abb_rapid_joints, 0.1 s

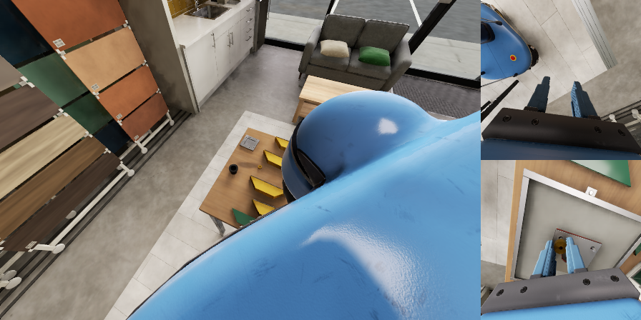R joints 96 38 56 0 -94 -149, 22 -786 104, 0 0 -100, -80 60 0, 22. L joints 88 -6 105 0 -99 -110, 90 532 31, 0 0 -100, 38 93 0, 40. Torso joints 758. Base. Camera 83 -46 854, 41 -36 -84, -66 -75 0
T_ROB_R: MoveAbsJ [95.7,38.2,55.5,-0.2,-93.5,-149.1], vmax, fine, tool0;
T_ROB_R: g_MoveTo 22.4;
T_ROB_L: MoveAbsJ [88.1,-6.4,105.3,0.0,-98.9,-110.3], vmax, fine, tool0;
T_ROB_L: g_MoveTo 40.1;
Set_torso [757.7];
Set_base [0.0,0.0,0.0];

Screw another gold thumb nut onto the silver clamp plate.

T_ROB_R: MoveAbsJ [95.9,38.5,54.3,-0.1,-92.5,-149.3], vmax, fine, tool0;
T_ROB_R: g_MoveTo 0.0;
Set_base [0.1,0.1,0.0];
